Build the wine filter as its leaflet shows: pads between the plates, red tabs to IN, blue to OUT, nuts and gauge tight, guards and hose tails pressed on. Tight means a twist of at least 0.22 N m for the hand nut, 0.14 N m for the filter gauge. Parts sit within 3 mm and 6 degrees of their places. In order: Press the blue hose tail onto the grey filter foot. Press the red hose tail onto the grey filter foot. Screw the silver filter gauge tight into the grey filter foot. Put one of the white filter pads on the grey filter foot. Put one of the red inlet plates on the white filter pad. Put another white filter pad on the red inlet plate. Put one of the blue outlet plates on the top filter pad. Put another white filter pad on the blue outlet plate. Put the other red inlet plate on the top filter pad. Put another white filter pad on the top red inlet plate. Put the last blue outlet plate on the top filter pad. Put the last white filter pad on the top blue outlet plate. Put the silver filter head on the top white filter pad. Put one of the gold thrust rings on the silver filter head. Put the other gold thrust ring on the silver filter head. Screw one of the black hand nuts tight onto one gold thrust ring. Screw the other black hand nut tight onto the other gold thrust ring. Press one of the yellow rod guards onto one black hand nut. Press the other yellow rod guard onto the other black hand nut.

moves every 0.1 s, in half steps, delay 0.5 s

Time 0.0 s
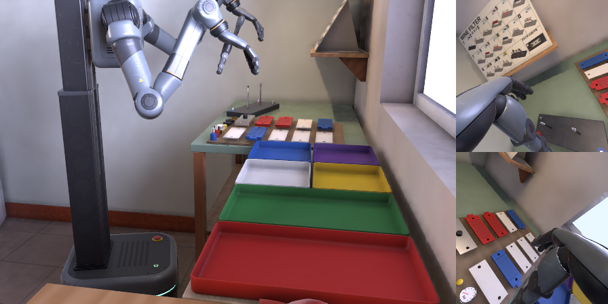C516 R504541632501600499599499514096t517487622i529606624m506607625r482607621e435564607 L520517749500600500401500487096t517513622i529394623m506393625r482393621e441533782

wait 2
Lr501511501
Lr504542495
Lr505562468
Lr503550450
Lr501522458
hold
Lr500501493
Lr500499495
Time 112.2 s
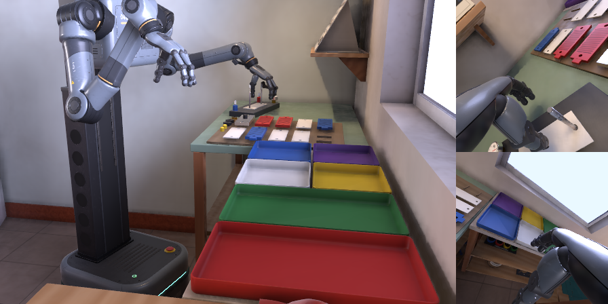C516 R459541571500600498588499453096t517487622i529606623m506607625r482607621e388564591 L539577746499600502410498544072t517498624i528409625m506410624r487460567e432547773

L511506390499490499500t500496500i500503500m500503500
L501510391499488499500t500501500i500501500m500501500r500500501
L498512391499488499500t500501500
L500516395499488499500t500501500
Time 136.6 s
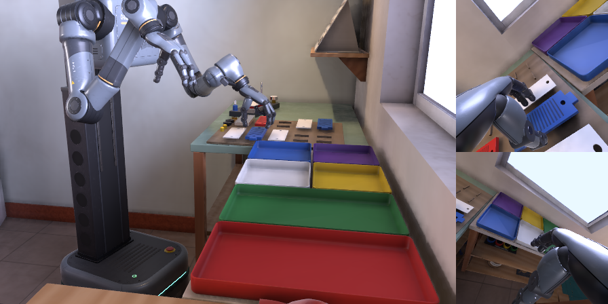C516 R459541570500600498588499453096t517487622i529606623m506607625r482607621e388564591 L524585633499600500402500521064t517493624i527414625m506413624r487460566e464563719

L499520501
L500516500t500498500i500502500m500503500
L501510501t500496500i500505500m500505500
L501506501t500495500m500505500
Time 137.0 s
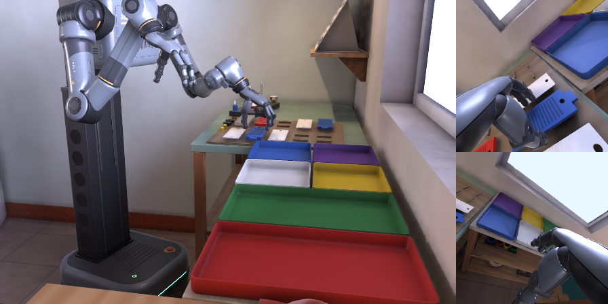C516 R459541570500600498588499453096t517487622i529606623m506607625r482607621e388564591 L524588634499600500402499521064t517493624i527414625m506413624r487460566e463564720

Lt500496500i500505500m500505500
Lt500496500i500505500m500505500
Lt500501500i500500499m500501500
L500496500t500492499i500503499m500502499r500500499
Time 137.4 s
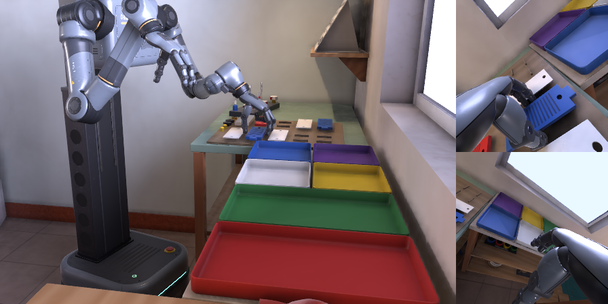C516 R459541570500600498589499453096t517487622i529606623m506607625r482607621e388564591 L524592634499600500402499521060t517492624i527416625m506416624r487460566e462564721

L500486500t501483498i500506499m500506498r500500497
L500474500t501478497i499510500m500509498
L500466500r500500497
L500466500t502479497i499512499m500512498r500500497
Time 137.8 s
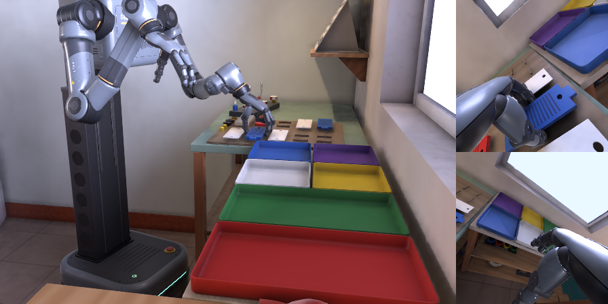C516 R459541570500600498588499453096t517487622i529606623m506607625r482607621e388564591 L524592634499600500402500521054t517490624i527420625m506420625r487460566e462564721

L500480500r500500497
L500494500r500500497
hold
Lt502478497r500499497
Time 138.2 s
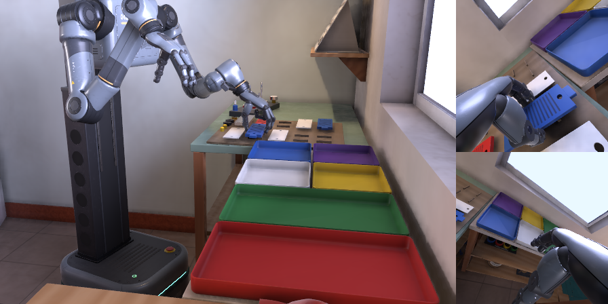C516 R459541570500600498588499453096t517487622i529606623m506607625r482607621e388564591 L524588634499600499402500521051t516487623i527420625m506419624r487460563e463564720

L500496503
L502484517
L505472537500504500500r500499499
L511466561500508503500e504494548
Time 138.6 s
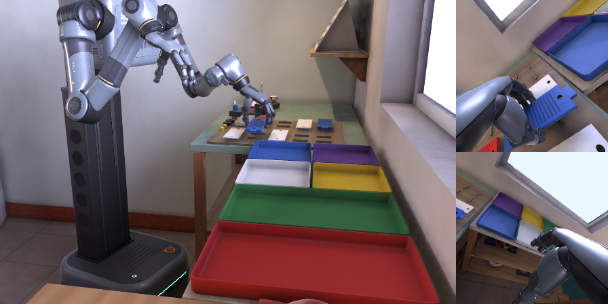C516 R459541570500600498588499453096t517487622i529606623m506607625r482607621e388564591 L524585634499600500402500521051t516487623i527420625m506420624r487460560e463564720

L519466581500510503500e503490564
L527472595500512503500
L532478600500514503500
L531482603500514503500
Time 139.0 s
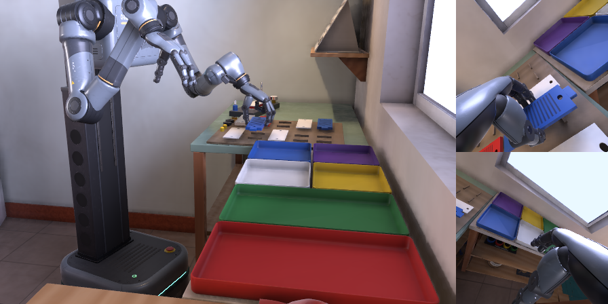C516 R459541570500600498588499453096t517487622i529606623m506607625r482607621e388564591 L525582638499600499402500522051t516487624i527420625m506420624r487459557e463564722

L531482603500512503500
L530482604500512503500
L529482603500510500500
L526478602500508500500
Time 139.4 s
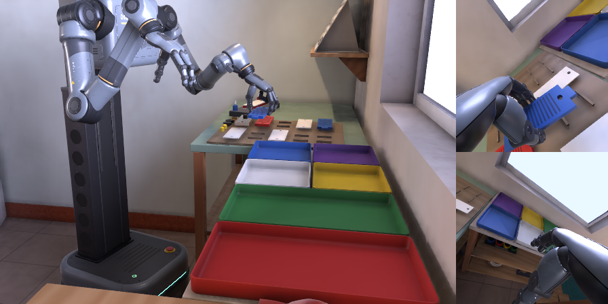C516 R459541570500600498589499453096t517487622i529606623m506607625r482607621e388564591 L530576657497600499405498531051t516487624i527420625m506420624r487458557e462561737

L524474604499506501500
L519470604499506501500
L510470604500504500500
L503472605499504499500
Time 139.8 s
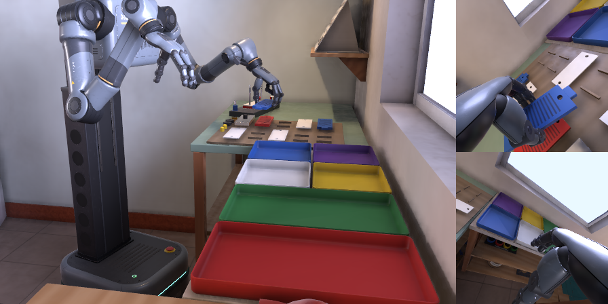C516 R459541570500600498589499453096t517487622i529606623m506607625r482607621e388564591 L536572679496600499408497539051t516487624i527420625m506420624r487458557e457557752

L497474605
L490474606500502497500
L483476604
L481478604500502500500
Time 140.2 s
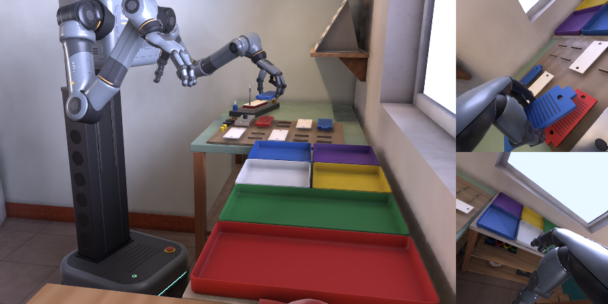C516 R459541570500600498589499453096t517487622i529606623m506607625r482607621e388564591 L540567701495600498410497543051t516487624i527420625m506420624r487458557e452552762

L479478603499502499500
L478482604
L475486601499500499500
L477494589
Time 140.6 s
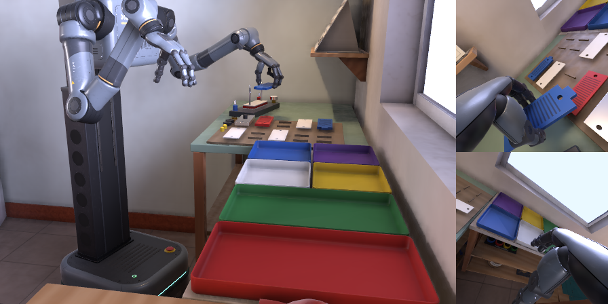C516 R459541570500600498589499453096t517487622i529606623m506607625r482607621e388564591 L538561724497600497411499545051t516487624i527420625m506420624r487458557e442549769

L478504573
L485516548
L491522528500500500500
L497518511t503478497r500499500
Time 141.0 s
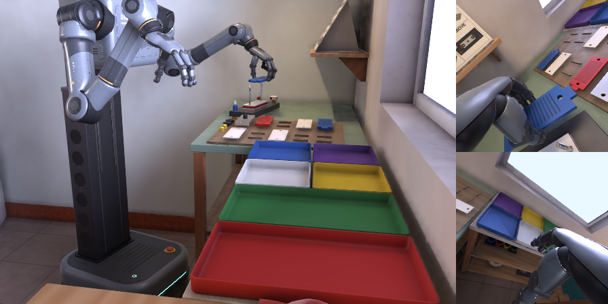C516 R459541571500600498589499453096t517487622i529606623m506607625r482607621e388564591 L533557746499600496411501546051t516487624i527420625m506420624r487458557e432547773

L497512503
L499508499
hold
hold
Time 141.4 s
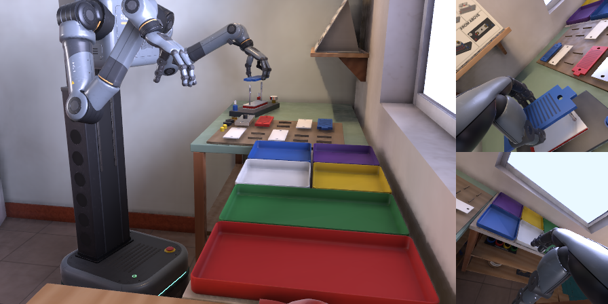C516 R459541571500600498589499453096t517487622i529606623m506607625r482607621e388564591 L530560758499600496411501546051t516487624i527420625m506420624r487458557e427547773

L500500500
hold
hold
L500500500501504501500
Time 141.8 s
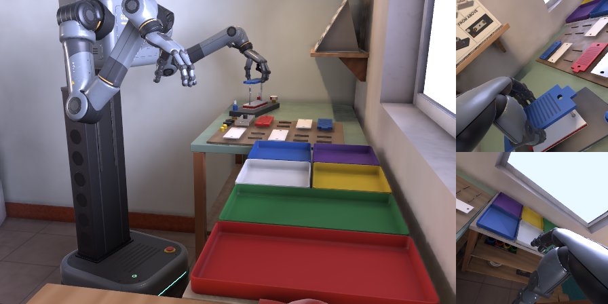C516 R459541570500600498588499453096t517487622i529606623m506607625r482607621e388564591 L530562758499600496411501546051t517487624i527420625m506420624r486457557e426547772

L501502499
L500504497501502501500
L499504499
L500504500
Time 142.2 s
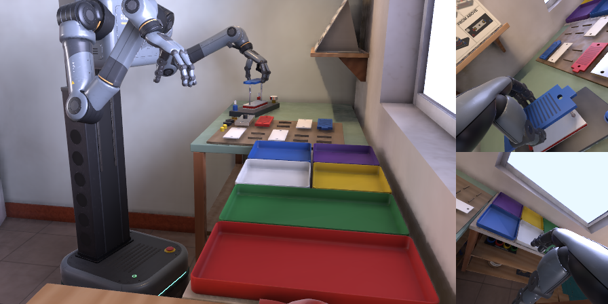C516 R459541570500600498588499453096t517487622i529606623m506607625r482607621e388564591 L530562758499600496411501546051t517487624i527420625m506420624r486457557e426547772

L500506500
L500510500
L500512500
hold
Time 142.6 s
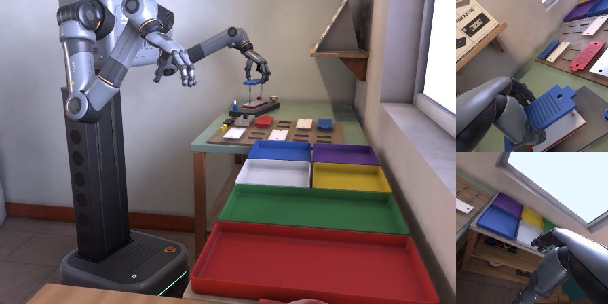C516 R459541570500600498588499453096t517487622i529606623m506607625r482607621e388564591 L530563758498600497412500548051t517487624i527420625m506420624r486457557e427547773

L499502499
hold
hold
L500518500
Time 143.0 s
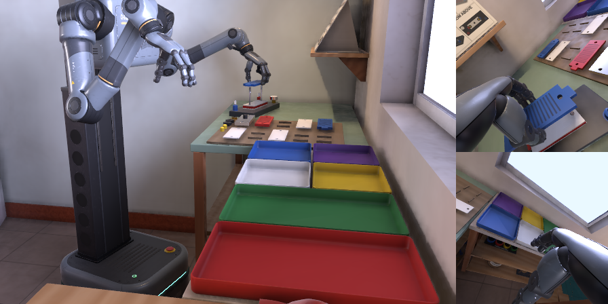C516 R459541570500600498588499453096t517487622i529606623m506607625r482607621e388564591 L530565758498600497412500548051t517487624i527420625m506420624r486457557e427547772

L500538500
L501552501
L500558500t501478497m500510498
L500554500
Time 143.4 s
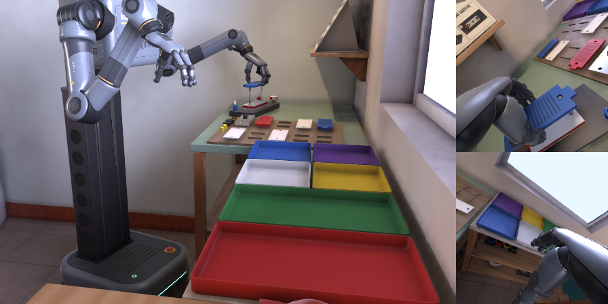C516 R459541570500600498588499453096t517487622i529606623m506607625r482607621e388564591 L530565758498600497412500548051t517487624i527420625m506420624r486457557e426547772

L500548500500500500500
L500536500
L501524501t501483498i500508499m500508499
L500516500t500494500i500503500m500503500
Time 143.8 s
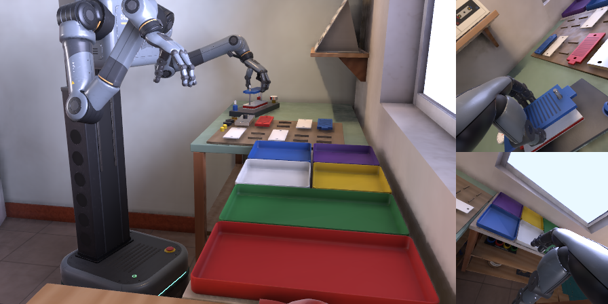C516 R459541571500600498588499453096t517487622i529606623m506607625r482607621e388564591 L530576758498600497412500548051t517487624i527420625m506420624r486457557e424549770

L500510500t500501500i500499500m500499500
L500506500t500501500i500499500m500499500
Lt500501500i500498500m500498500
Lt500502500i500498500m500498500
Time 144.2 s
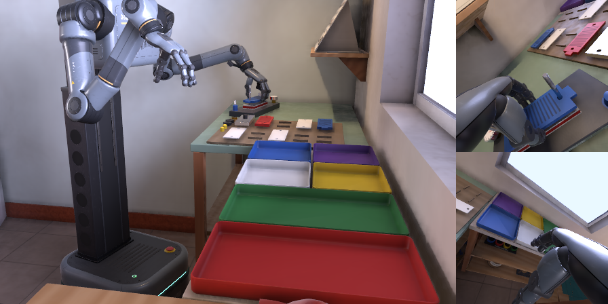C516 R459541570500600498588499453096t517487622i529606623m506607625r482607621e388564591 L530584758497600497412499548051t517487624i527420625m506420625r486457557e423551768

Lt500505500i501495500m500495500r500501501
Lt500508500i501491500m500491500r500501505
Lt500506500r500501505
Lr500501505
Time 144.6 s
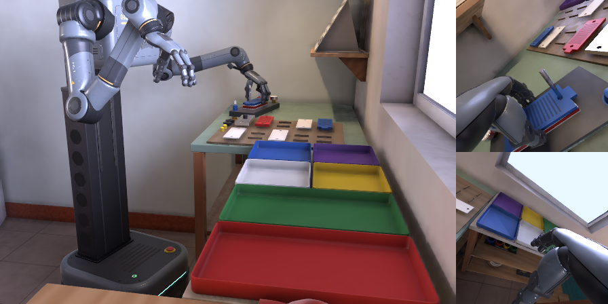C516 R459541570500600498588499453096t517487622i529606623m506607625r482607621e388564591 L530585758498600497412500548055t516490624i527419625m506418625r486457557e423551768

L499496499i500499500r500501505
L499480499r500501504
L500460500
L502440496r500500501
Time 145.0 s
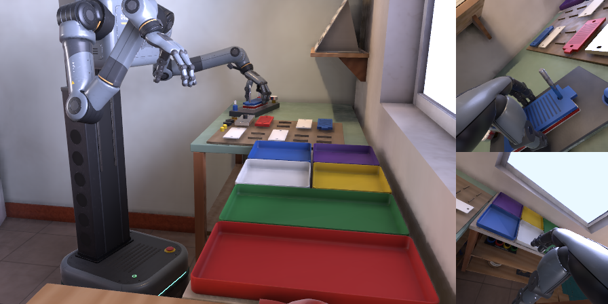C516 R459541570500600498588499453096t517487622i529606623m506607625r482607621e388564591 L530586758498600497412500548070t516497624i527410625m506410625r487458561e423551768

L503424486r500500501
L506416466500498503500
L507420446501498504500
L508436424503496506500
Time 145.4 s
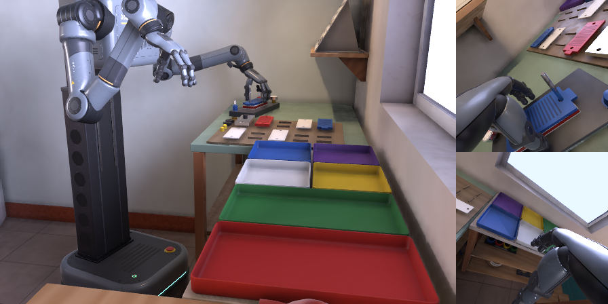C516 R459541570500600498588499453096t517487622i529606623m506607625r482607621e388564591 L530581758498600497412500548072t516498624i528409625m506409625r487460566e424551769

L508454404503496506500
L514474396503496506500
L518490392503496506500
L518504394501496504500
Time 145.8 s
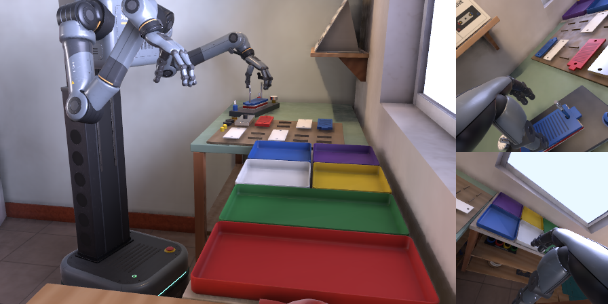C516 R459541571500600498588499453096t517487622i529606623m506607625r482607621e388564591 L531564751496600497412498547072t516498624i528409625m506409625r487460567e429548772

L517510396501496504500
L515516394503494503500
L515522391503494503500
L517524393503496503500
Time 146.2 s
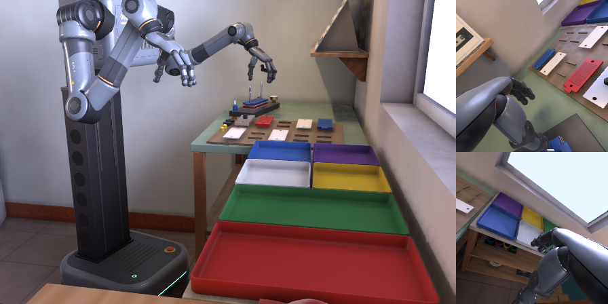C516 R459541570500600498588499453096t517487622i529606623m506607625r482607621e388564591 L534558730492600499410493544072t516498624i528409625m506409625r487460567e440546772

L519522396501496501500t501498500i500502500m500503500
L522522399500494500500t501496500i500504500m500504500
L521524400500494500500
L517524399500494500500t500495500m500502500r500500499
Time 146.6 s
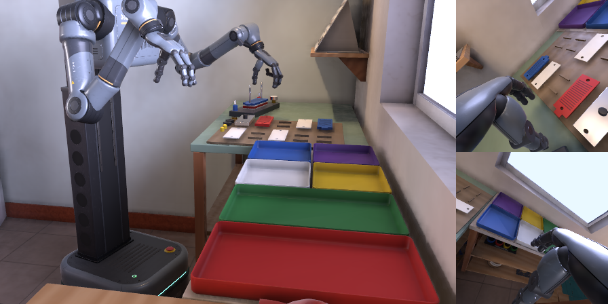C516 R459541571500600498588499453096t517487622i529606623m506607625r482607621e388564590 L537562707489599501409489540072t516498624i528409625m506409625r487460567e454547767

L514524398500494497500t500499500r500501500
L511524396500494494500t500496500i500502500m500503500r500500499
L508526396499492493500t500501500i500501500m500500499r500500501
L504524394497490491500t500501500m500499500
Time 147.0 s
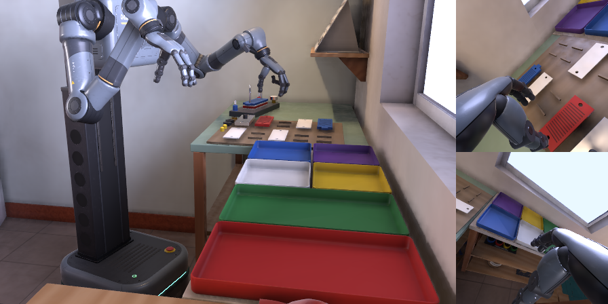C516 R459541571500600498588499453096t517487622i529606623m506607625r482607621e388564590 L542567685487599503408487536066t517495624i527412625m506412625r487460567e467549756

L498524394497490491500i500499500
L493528397497490491500
L491534401497490491500
L492536416497492491500
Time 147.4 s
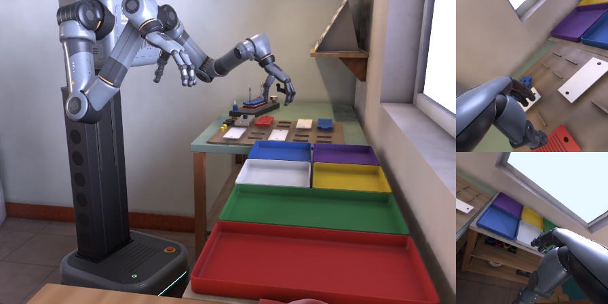C516 R459541570500600498588499453096t517487622i529606623m506607625r482607621e388564590 L545572663490599503405489531061t517492624i527414625m506415625r487460566e476551741

L493536435497494491500
L495534457
L496528476
L499518490
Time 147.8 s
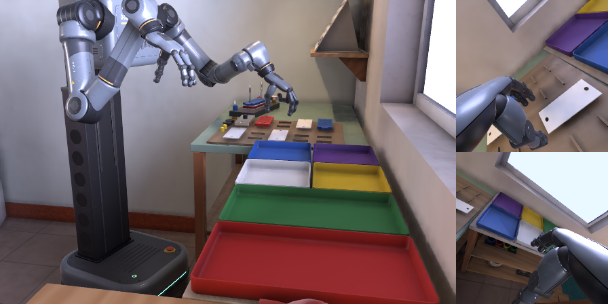C516 R459541570500600498588499453096t517487622i529606623m506607625r482607621e388564590 L544578640495600501403495524064t517493624i527413625m506413625r487460567e479553724

hold
hold
hold
L498510504
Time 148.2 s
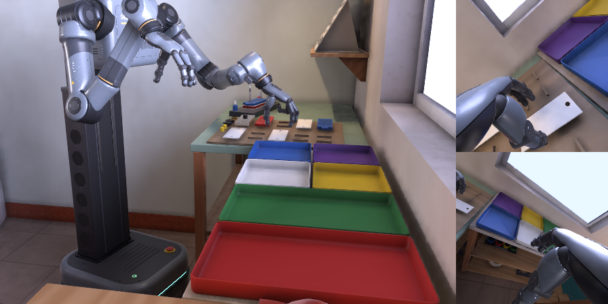C516 R459541570500600498588499453096t517487622i529606623m506607625r482607621e388564590 L543585630499600500402499521064t517493624i527413625m506413625r487460567e478554716

L498520504499498499500
L497526503
L499524501500500500500
L500522500
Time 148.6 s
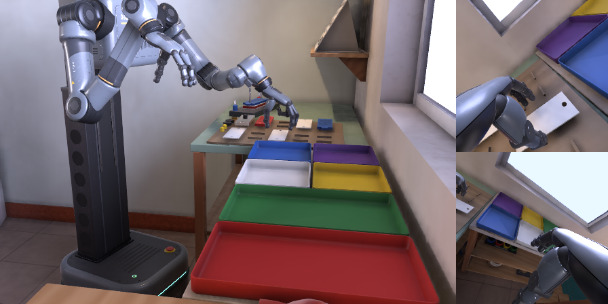C516 R459541570500600498588499453096t517487622i529606623m506607625r482607621e388564591 L543586629499600500402499521064t517493624i527413625m506413625r487460567e478554716

L500520500t500498500i500502500m500503500
L500514500t500496500i500504500m500505500
Lt500496500i500504500m500505500
Lt500496500i500504500m500505500
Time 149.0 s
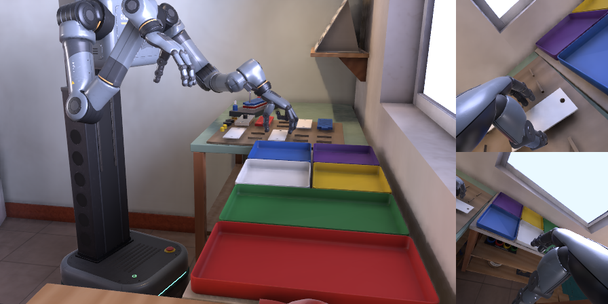C516 R459541570500600498589499453096t517487622i529606623m506607625r482607621e388564591 L543590630500600500402500520064t517493624i527413625m506413625r487460567e477556716

Lt500496500i500505500m500505500
Lt500496500i500505500m500505500
L499500501t499500500i500500499m500501500
L499488501t500495500i500501500m500502500r500500499
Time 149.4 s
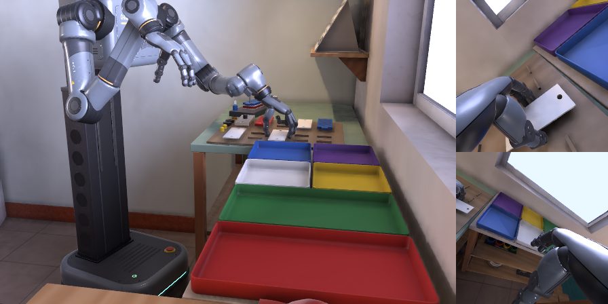C516 R459541570500600498589499453096t517487622i529606623m506607625r482607621e388564591 L543593630500600500402500520057t517490624i527417625m506417625r487460567e476556716

L500476503t501489499i500504500m500504499r500500497
L501466501t501486499i500506500m500506499
L500468500m500507498r500500497
L500478500t501486498i499508499m500509498r500500497
